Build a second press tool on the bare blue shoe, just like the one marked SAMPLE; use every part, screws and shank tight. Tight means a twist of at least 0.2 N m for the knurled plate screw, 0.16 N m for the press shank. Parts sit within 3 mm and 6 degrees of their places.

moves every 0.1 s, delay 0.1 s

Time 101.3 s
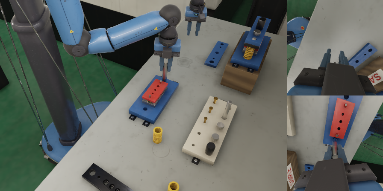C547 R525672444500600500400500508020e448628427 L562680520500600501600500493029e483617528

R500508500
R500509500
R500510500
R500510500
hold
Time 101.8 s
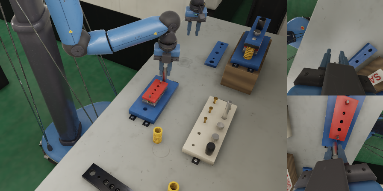C547 R525678444500600500400500508020e447628426 L562680520500600501600500493029e483617528

R500501500
hold
hold
R500502500500500500514
R500502500500500500509
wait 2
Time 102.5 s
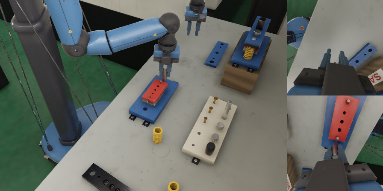C547 R525679444500600500400500508020e447628426 L562680520500600501600500493029e483617528

hold
hold
R499494500
R499485500
R500479500
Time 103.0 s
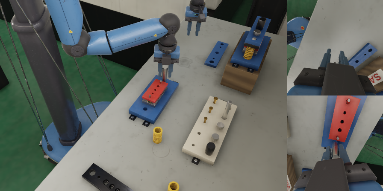C547 R525679444500600500400500508029e447628426 L562680520500600501600500493029e483617529

R500478500
R501478499
R503477497
R512481490500500500505
R526490479
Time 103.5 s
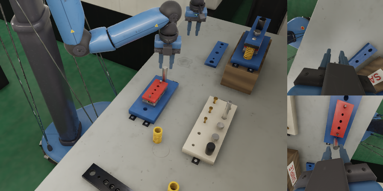C547 R525667444500600500400500508029e450628427 L562680520500600501600500493029e483617528

R536496470
R541499466
R542500465
R542500465
R541500465
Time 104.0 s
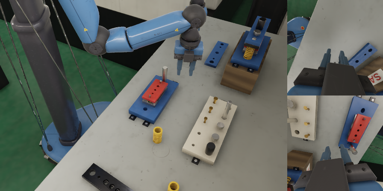C547 R544664428500600500400500508034e467625426 L562680520500600501600500493029e483617529

R541499465
R542499465
R542500465
R539500468
R533499473
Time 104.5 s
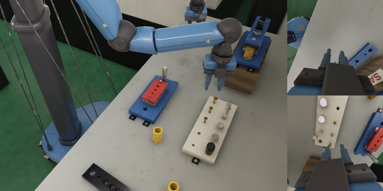C547 R567664409499600500400499508034e488615419 L562680520500600501600500493029e483617529

R524499480
R516500487
R508500493
R503499498
hold
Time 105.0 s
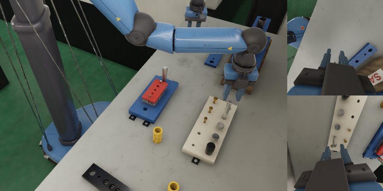C547 R579664399500600500400500508034e500606414 L562680520500600501600500493029e483617528

hold
hold
hold
R500511500
R500523500
R500527500
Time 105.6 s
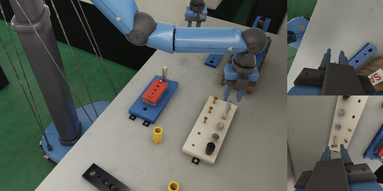C547 R579665399500600500400500508034e500606414 L562680520500600501600500493029e483617528

R500525500
R500520500
R500513500
R500506500
hold
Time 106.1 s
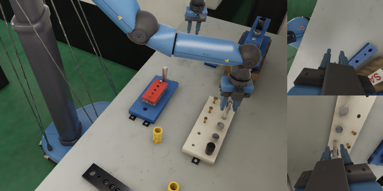C547 R579678399500600500400500508034e502605414 L562680520500600501600500493029e483617528

hold
R499500500500500500474
hold
hold
hold
hold
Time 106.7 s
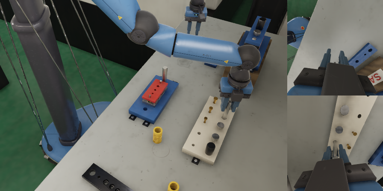C547 R579679399500600500400500508019e502605414 L562680520500600501600500493029e483617528

hold
hold
hold
R500482500
R497465499
R485459494
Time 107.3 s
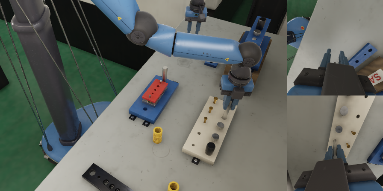C547 R579674399500600500400500508016e501606414 L562680520500600501600500493029e483617528

R470465488
R457480485
R449494485
R445503489
R444505493
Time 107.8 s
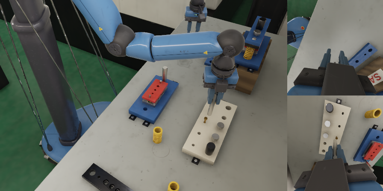C547 R559662392501600500400501508016e485617414 L562680520500600501600500493029e483617528

R443506500
R444505506
R445505512
R446505517
R448506522
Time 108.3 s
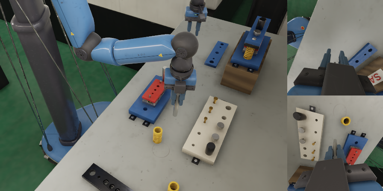C547 R529665395501600500400501508016e458626420 L562680520500600501600500493029e483617528

R452506525
R460505526
R468504523
R480505516
R490506509
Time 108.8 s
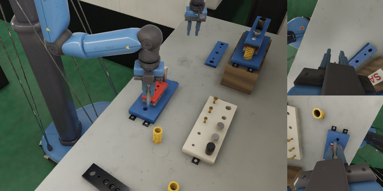C547 R507668408500600500400500508016e433627428 L562680520500600501600500493029e483617528

R496504503
hold
hold
hold
hold
hold
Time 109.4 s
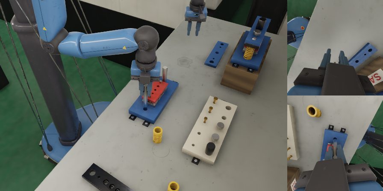C547 R505670409500600500400500508016e429627429 L562680520500600501600500493029e483617528

hold
R500505500
R500510501
R500510501
R500508500
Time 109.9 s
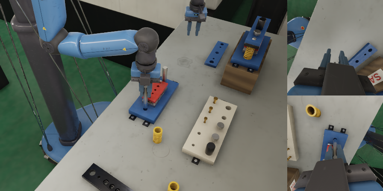C547 R505672409500600500400500508016e429627429 L562680520500600501600500493029e483617528

R499508500
R499509500
R500510500
R500511500
hold
